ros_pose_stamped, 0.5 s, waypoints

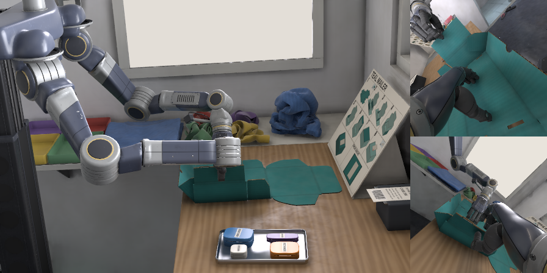R 519 -152 114, -1 47 -88, -3 88 47, 16, tips 17 27 104, 17 73 108, 6 44 74, -10 38 66, -21 39 60. L 516 22 15, 2 -2 -100, 0 100 -2, 88, tips 14 9 123, 20 -97 125, 4 -91 124, -12 -99 122, -28 -98 106. Base. Camera 536 -1770 810, -3 94 -34, 100 1 -6
right_pose: {position: {x: 0.5187, y: -0.1518, z: 0.1144}, orientation: {x: 0.016, y: -0.971, z: -0.240, w: 0.003}}
right_gripper: {position: 0.0158}
right_thumb: {thumb_x: 0.0166, thumb_y: 0.0274, thumb_z: 0.1037}
right_index: {index_x: 0.0166, index_y: 0.0728, index_z: 0.1075}
right_middle: {middle_x: 0.0063, middle_y: 0.0436, middle_z: 0.0740}
right_ring: {ring_x: -0.0097, ring_y: 0.0381, ring_z: 0.0658}
right_little: {little_x: -0.0214, little_y: 0.0392, little_z: 0.0597}
left_pose: {position: {x: 0.5160, y: 0.0224, z: 0.0150}, orientation: {x: 0.001, y: 1.000, z: -0.009, w: 0.008}}
left_gripper: {position: 0.0882}
left_thumb: {thumb_x: 0.0141, thumb_y: 0.0090, thumb_z: 0.1231}
left_index: {index_x: 0.0204, index_y: -0.0974, index_z: 0.1251}
left_middle: {middle_x: 0.0041, middle_y: -0.0910, middle_z: 0.1238}
left_ring: {ring_x: -0.0124, ring_y: -0.0989, ring_z: 0.1216}
left_little: {little_x: -0.0279, little_y: -0.0977, little_z: 0.1058}
base: {forward: 0.0000, left: 0.0000, turn_left: 0.000}

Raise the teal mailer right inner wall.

right_pose: {position: {x: 0.5273, y: -0.2046, z: 0.1384}, orientation: {x: 0.023, y: -0.992, z: -0.106, w: -0.071}}
right_gripper: {position: 0.0214}
right_thumb: {thumb_x: 0.0167, thumb_y: 0.0216, thumb_z: 0.1064}
right_index: {index_x: 0.0161, index_y: 0.0732, index_z: 0.1077}
right_middle: {middle_x: 0.0063, middle_y: 0.0436, middle_z: 0.0741}
right_ring: {ring_x: -0.0097, ring_y: 0.0401, ring_z: 0.0656}
right_little: {little_x: -0.0212, little_y: 0.0392, little_z: 0.0597}
left_pose: {position: {x: 0.5128, y: 0.0225, z: 0.0013}, orientation: {x: 0.003, y: 1.000, z: -0.003, w: 0.000}}
left_gripper: {position: 0.0857}
left_thumb: {thumb_x: 0.0150, thumb_y: 0.0025, thumb_z: 0.1246}
left_index: {index_x: 0.0206, index_y: -0.0975, index_z: 0.1251}
left_middle: {middle_x: 0.0041, middle_y: -0.0972, middle_z: 0.1256}
left_ring: {ring_x: -0.0125, ring_y: -0.0987, ring_z: 0.1216}
left_little: {little_x: -0.0282, little_y: -0.0991, little_z: 0.1056}
